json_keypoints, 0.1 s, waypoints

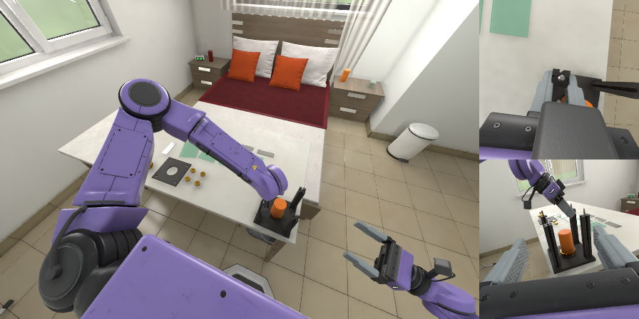R 356 -227 189, 28 96 4, 96 -28 0, 94. L 468 44 152, 54 -2 -84, -3 -100 0, 22. Base. Camera 120 30 693, 58 25 -77, 40 -92 0
{"right": {"points": [323.0, -342.6, 184.2, 301.4, -211.6, 188.6, 411.0, -243.2, 188.7]}, "left": {"points": [402.4, 45.7, 252.6, 467.1, 23.1, 151.9, 468.3, 64.6, 151.9]}, "base": [0.0, 0.0, 0.000]}

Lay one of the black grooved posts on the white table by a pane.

{"right": {"points": [322.9, -342.5, 185.7, 301.4, -211.4, 189.2, 411.0, -243.1, 189.7]}, "left": {"points": [401.8, 46.7, 257.4, 467.1, 34.7, 156.9, 467.7, 54.7, 156.9]}, "base": [0.2, -0.2, 0.000]}
